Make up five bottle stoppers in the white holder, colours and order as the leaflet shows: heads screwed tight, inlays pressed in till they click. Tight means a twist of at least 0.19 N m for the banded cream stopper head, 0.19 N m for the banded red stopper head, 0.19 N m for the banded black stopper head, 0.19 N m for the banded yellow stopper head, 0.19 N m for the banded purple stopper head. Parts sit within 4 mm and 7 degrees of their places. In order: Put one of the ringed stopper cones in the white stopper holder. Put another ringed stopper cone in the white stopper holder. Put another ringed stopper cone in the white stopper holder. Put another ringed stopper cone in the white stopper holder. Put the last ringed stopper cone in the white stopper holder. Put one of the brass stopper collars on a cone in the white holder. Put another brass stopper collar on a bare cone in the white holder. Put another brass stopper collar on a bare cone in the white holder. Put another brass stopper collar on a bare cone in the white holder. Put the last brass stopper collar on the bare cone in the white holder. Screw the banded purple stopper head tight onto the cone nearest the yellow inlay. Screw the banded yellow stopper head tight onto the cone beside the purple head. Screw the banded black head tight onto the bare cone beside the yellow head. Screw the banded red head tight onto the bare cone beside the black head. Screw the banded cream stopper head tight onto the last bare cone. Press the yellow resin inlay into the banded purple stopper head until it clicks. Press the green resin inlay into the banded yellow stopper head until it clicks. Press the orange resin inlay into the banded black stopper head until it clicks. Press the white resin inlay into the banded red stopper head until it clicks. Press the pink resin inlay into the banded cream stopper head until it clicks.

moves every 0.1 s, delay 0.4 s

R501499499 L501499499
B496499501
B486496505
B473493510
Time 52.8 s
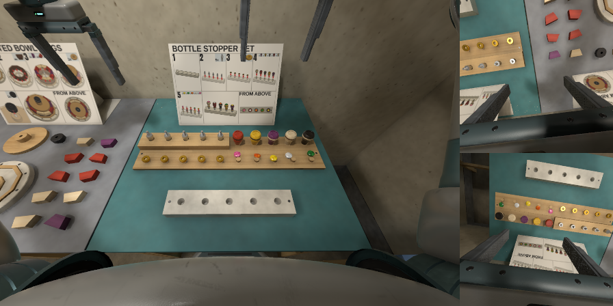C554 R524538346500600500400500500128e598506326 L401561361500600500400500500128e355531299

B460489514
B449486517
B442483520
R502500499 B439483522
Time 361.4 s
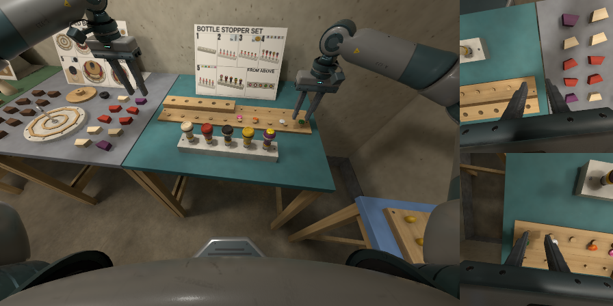C554 R571605372500600499401500513038e632545314 L413583381500600500401500513042e365534312

hold
R500499500501500500500
hold
R500500500
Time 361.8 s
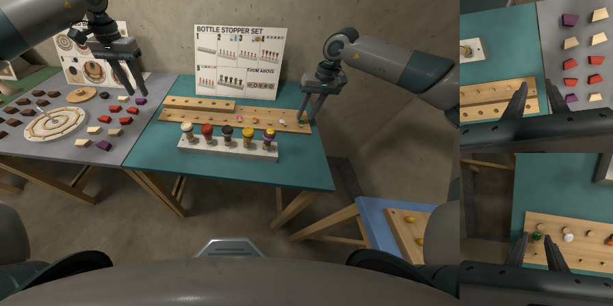C554 R578609377500600499401500513038e633548313 L413583381500600500401500513042e365534312

R499504500
R499509501
R499513501
R499514501
R499512500
R499509499
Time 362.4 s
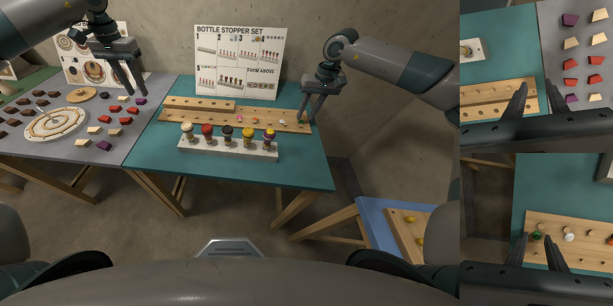C554 R578610378500600500401500513038e633548313 L413583381500600500401500513042e365534312

R500505499
hold
hold
hold
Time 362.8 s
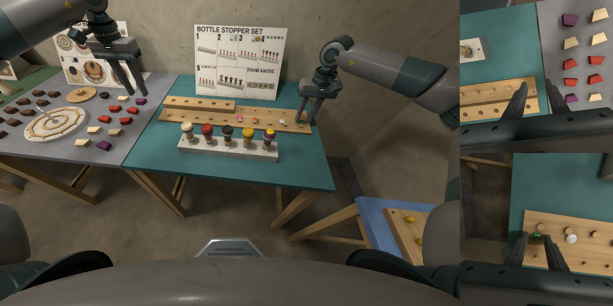C554 R578614378500600500401500513038e632550313 L413583381500600500401500513042e365534312

R500499499500500500462
hold
hold
hold
hold
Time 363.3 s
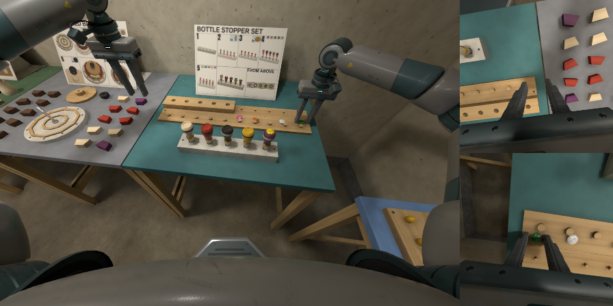C554 R578615378500600500401500513038e633550313 L413583381500600500401500513042e365534312

hold
R500496499
R499493499
R498486498
R494479495
R482471488
R470466481
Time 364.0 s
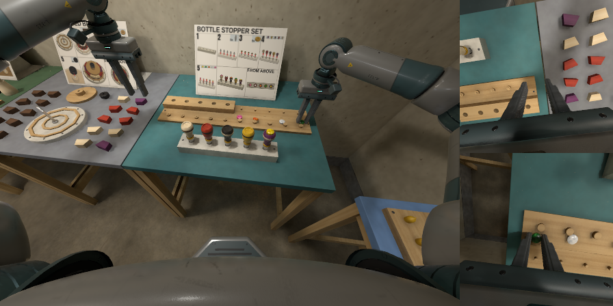C554 R578615378500600500401500513023e633550313 L413583381500600500401500513042e365534312

R457466474
R450467469
R446470466
R444471465e477481517
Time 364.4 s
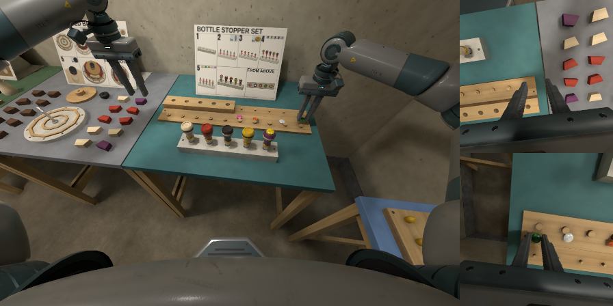C554 R575609377500600500401500513023e632547314 L413583381500600500401500513042e365534312

R444472464
R443472464
R443472464
R443472464
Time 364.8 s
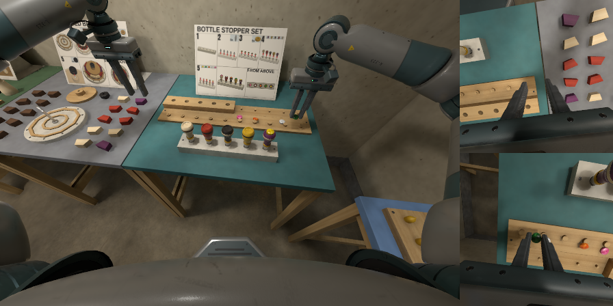C554 R560599368500600501401500513023e627542318 L413583381500600500401500513042e365534312

R443473464
R443476464
R444483464
R446489465e457485519
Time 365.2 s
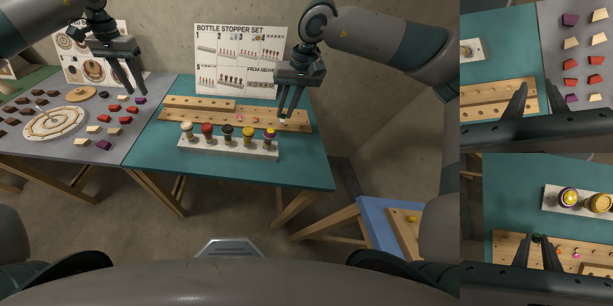C554 R543590358500600501401500513023e618535324 L413582381500600500401500513042e366533312

R455496471e463488515
R466499477e472492511
R479501486e482498507
hold
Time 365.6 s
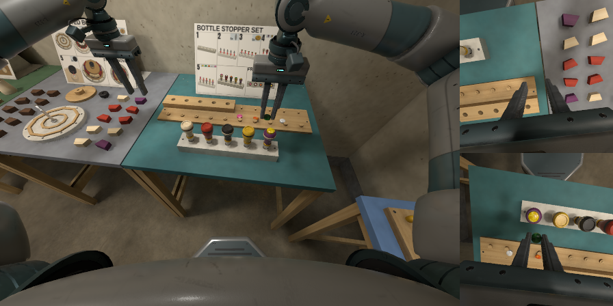C554 R527583348501600500401500513023e608530329 L413582381500600500401500513042e366533312

R497500496
hold
hold
hold
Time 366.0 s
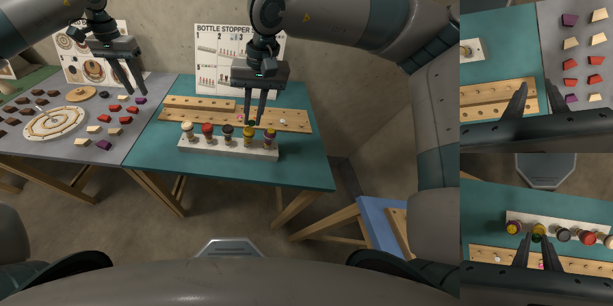C554 R515583341500600500401500513023e598527333 L413582381500600500401500513042e366533312

R501505499
R501510499
R501513499
R501512499
R501510499
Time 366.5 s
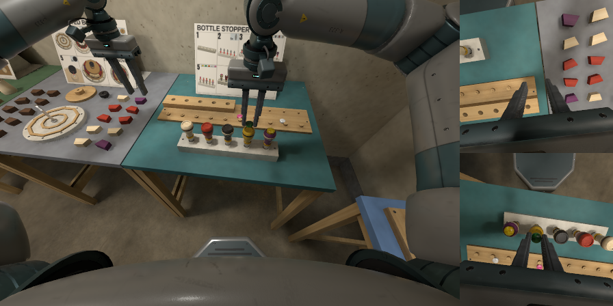C554 R514583340500600500401500513023e598527333 L413582381500600500401500513042e366533312

R501508499
R501507499
R501506499
hold
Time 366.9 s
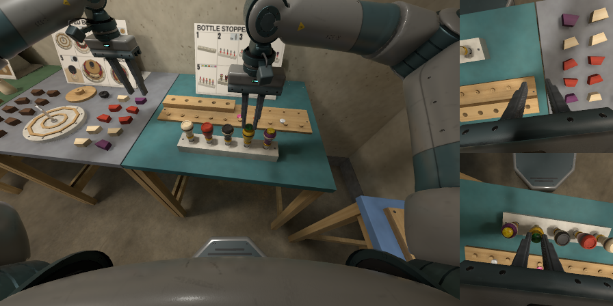C554 R514586340500600500401500513023e598529333 L413582381500600500401500513042e366533312

L501499499
hold
hold
R501499499
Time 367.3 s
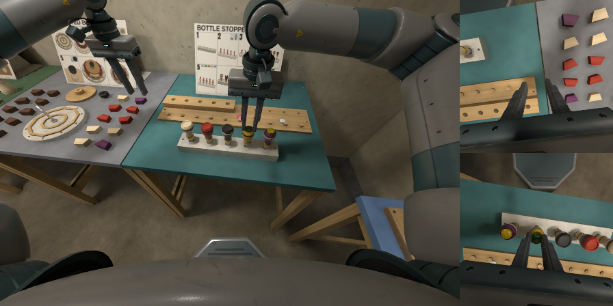C554 R514588340500600500401500513023e598530334 L413582381500600500401500513042e366533312

R501495499
R501494499
hold
hold
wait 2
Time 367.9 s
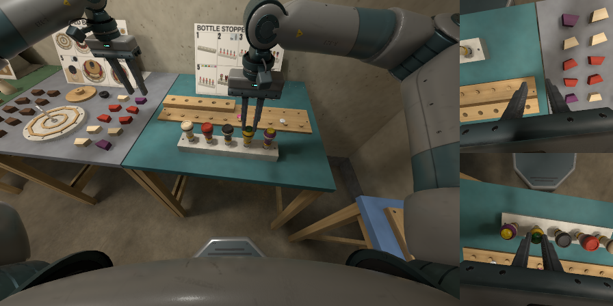C554 R514588340500600500401500513023e598530334 L413582381500600500401500513042e366533312

hold
R501501499
R501503499501500500515
hold
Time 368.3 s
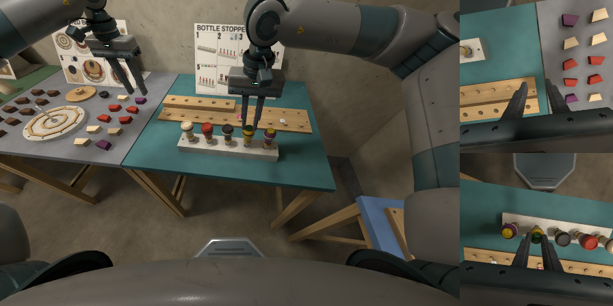C554 R514587340500600500401500513023e598530333 L413582381500600500401500513042e366533312

hold
hold
hold
hold
hold
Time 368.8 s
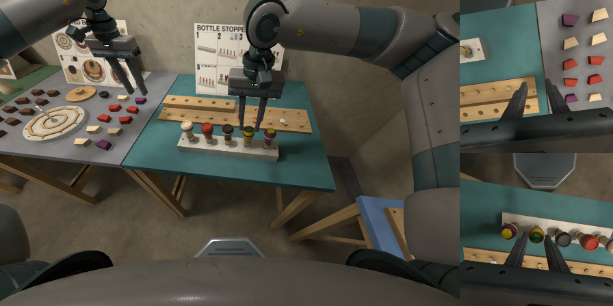C554 R514588340500600501401500513038e598530333 L413582381500600500401500513042e366533312

R501496499
R501490500499500500500
R503479507497501501500
R506471516495502502500
R513473532492504503500
R518480548489505503500
R522489559486506504500e499501501
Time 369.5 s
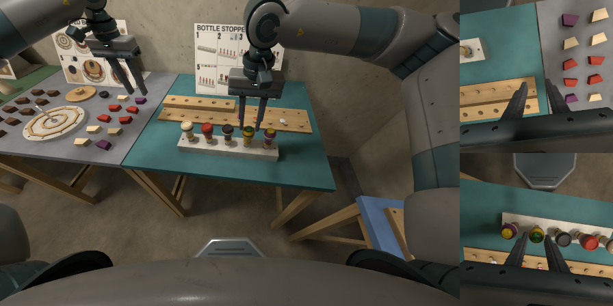C554 R514587340500600501401500513038e598530333 L413582381500600500401500513042e366533312

R524495564485507504500e492497503
R525497566485507504500e486498505
R525499566486507504500e476495508
R524504564486507504500e466499512
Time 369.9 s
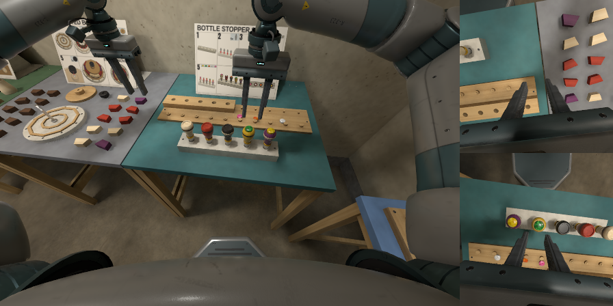C554 R518579351497600491401499517038e599529333 L413582381500600500401500513042e366533312

R522511560487507504500e457499515
R517528547487507504500e458514516
R512545532487507504500e463529516
R507560516486506504500e469544514
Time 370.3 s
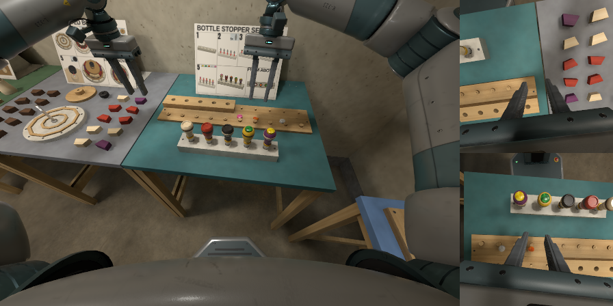C554 R524578368492597476403498524038e596528334 L413582381500600500401500513042e366533312

R503566505486506503500e472548512
R500560499488506503500e477546510
R500547497490505502500
R500529496
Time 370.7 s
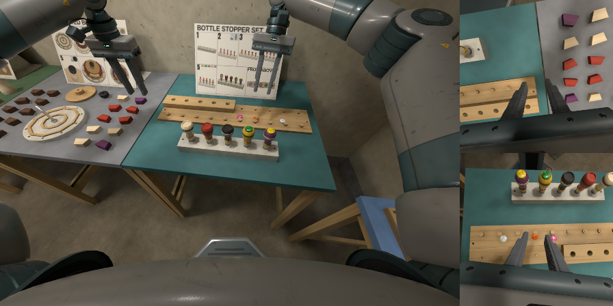C554 R529585384486591462405498531038e585531338 L413582381500600500401500513042e366533312

R500516497496502501500
hold
R500502498
hold
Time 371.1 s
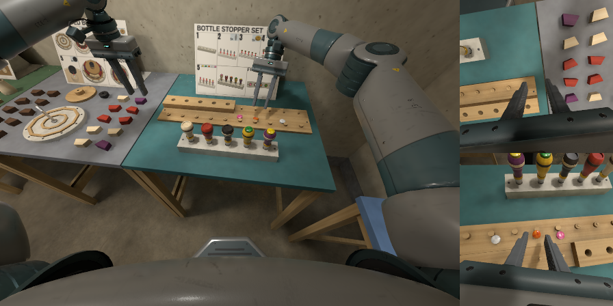C554 R530604386480585451407499537038e579544340 L413583381500600500401500513042e366533312

hold
hold
hold
hold
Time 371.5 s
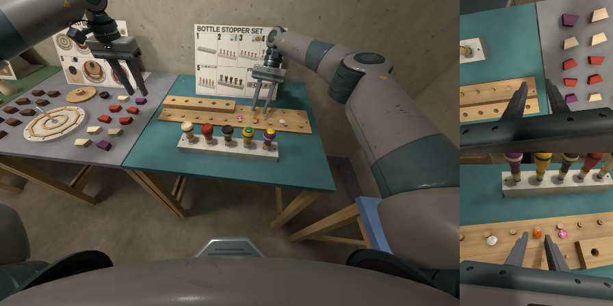C554 R530608385478582448408500539038e577548341 L413583381500600500401500513042e365533312

R502499498
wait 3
R498504495502498499500
R496508492504497499500
R495512490
R496513489502498499500
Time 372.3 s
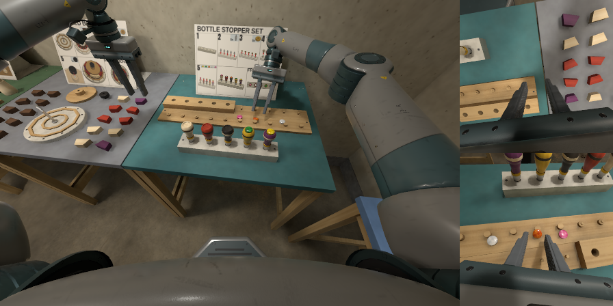C554 R530608385478583448408500539038e577548341 L413583381500600500401500513042e365533312

R498511491
R498508493
R499505495
hold
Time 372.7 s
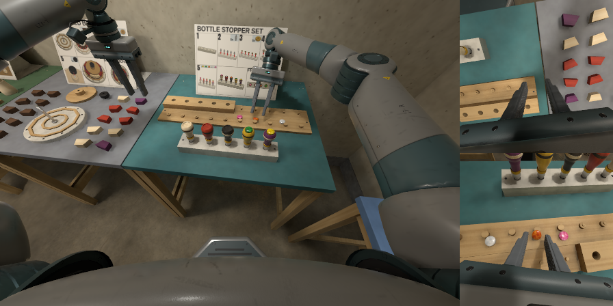C554 R529611384480584450407500536038e580549340 L413583381500600500401500513042e366533312

hold
R501500498
hold
R501500499500500500462
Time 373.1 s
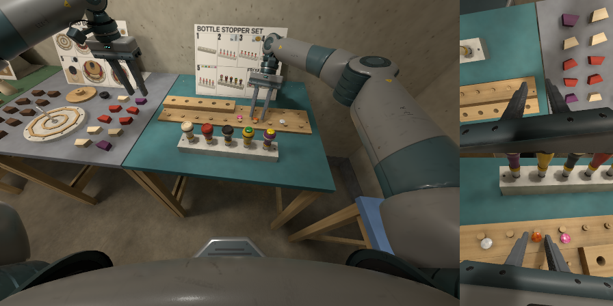C554 R528613382481585450407500536038e581550340 L413583381500600500401500513042e366533312

hold
hold
hold
hold
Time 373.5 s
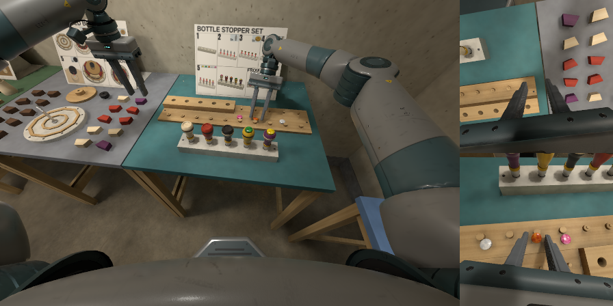C554 R528614382481584450407500536037e581550340 L413583381500600500401500513042e365533312

hold
R501493498
R500487498501500500500
R499478496503499500500
R496471492506498499500
R489464483510496497500
R480460472513494496500e519465492
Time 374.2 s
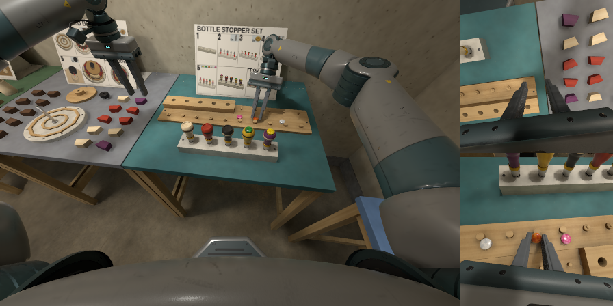C554 R528614382481584450407500536023e581550340 L413583381500600500401500513042e365533312

R472459462515493495500e516459491
R468460455516493495500
R466461452516493496500
R464462451516493496500
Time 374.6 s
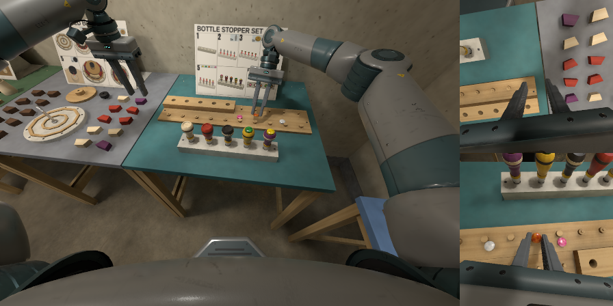C554 R527606380483587454406500534023e585545339 L413583381500600500401500513042e365533312

R463464450516493497500
R462467449516493497500
R462474448516493497500
R463483450516493497500e477465495
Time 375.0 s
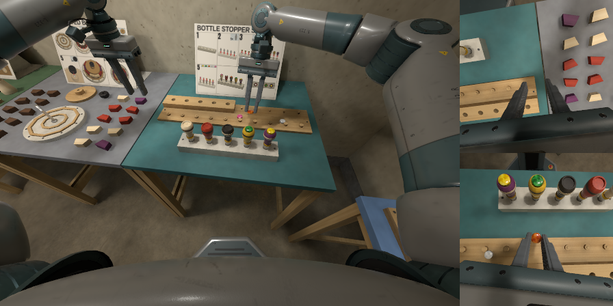C554 R517594369491595469404500527023e590531336 L413582381500600500401500513042e366533312

R470494459514493498500e478474497
R478501470511494499500e482482498
R488504482507496500500e489493500
Re494499501
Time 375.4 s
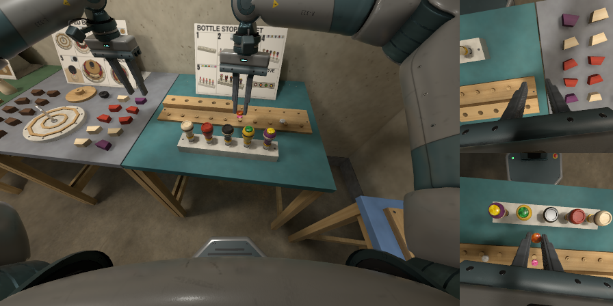C554 R506583354497599485402500520023e588519334 L413582381500600500401500513042e366533312

hold
hold
R500499498
hold
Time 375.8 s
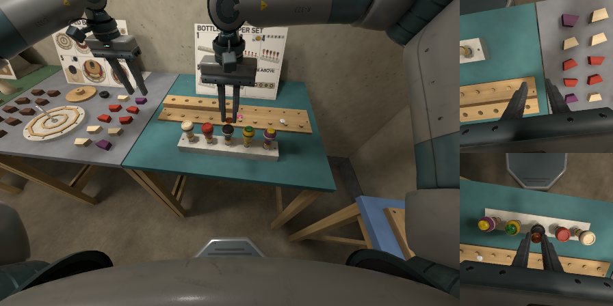C554 R497582343500600499401500513023e582512333 L413582381500600500401500513042e366533312

hold
hold
R501505499
R501510499
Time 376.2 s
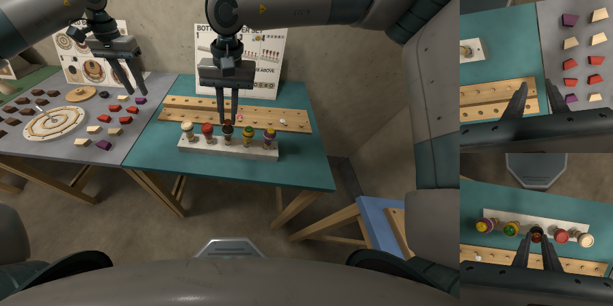C554 R497583342500600500401500513023e582512333 L413582381500600500401500513042e366533312

R501513499
R501512499
R501510499
R501508499
R501507499
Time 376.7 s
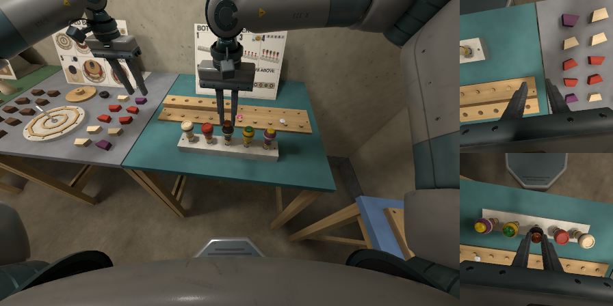C554 R497585342500600500401500513023e581513334 L413582381500600500401500513042e366533312

R501506499
hold
R502504498500501499500
hold
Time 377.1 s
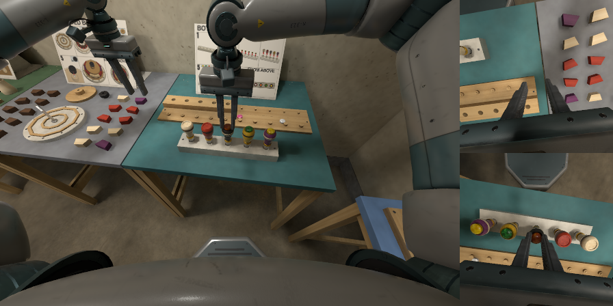C554 R497588342500600500401500512023e581515334 L413582381500600500401500513042e366533312

hold
hold
hold
R502499499
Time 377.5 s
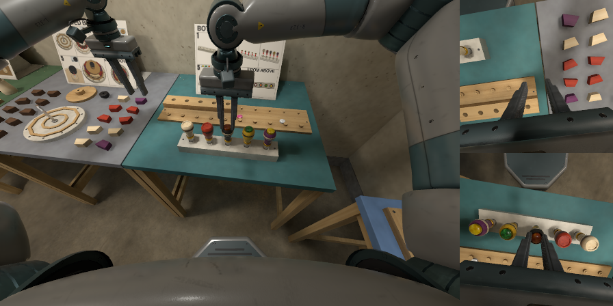C554 R497589343500600500401500513023e581515335 L413582381500600500401500513042e366533313

R502495499
R501494499
hold
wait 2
R501498499
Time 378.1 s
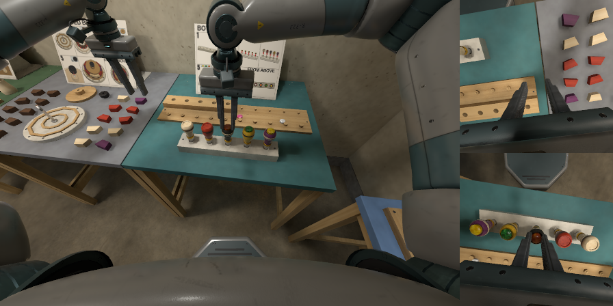C554 R497588342500600500401500513023e581515334 L413582381500600500401500513042e366533312

hold
hold
R501501499
R501503499500500500515
hold
